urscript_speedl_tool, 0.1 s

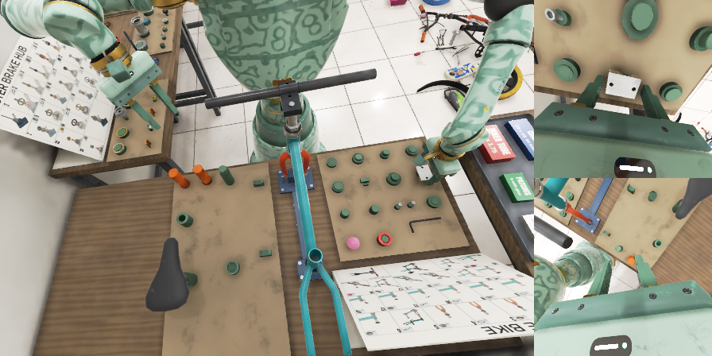R -286 403 362, 26 94 -21, -63 0 -78, 42. L 416 758 355, 0 100 0, -11 0 99, 66. Base. Camera 787, -11 90 43, 99 13 0

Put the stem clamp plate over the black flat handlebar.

speedl(in_tool([0.000, 0.000, 0.000, 0.00, 0.00, 0.00]), a=5) # right
rq_move(157) # right
speedl(in_tool([0.000, 0.000, 0.000, 0.04, -0.02, 0.00]), a=5) # left
rq_move(102) # left
set_base([0.000, 0.000, 0.00])
